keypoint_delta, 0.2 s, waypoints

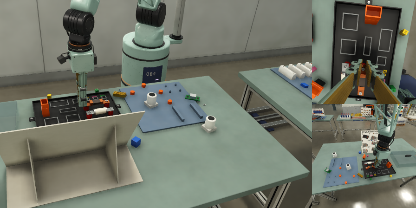R -237 761 1112, 0 100 0, -36 0 93, 13. Base. Camera 1617, 5 56 83, 100 -10 0

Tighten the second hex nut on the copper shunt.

R503501495510500507489500494
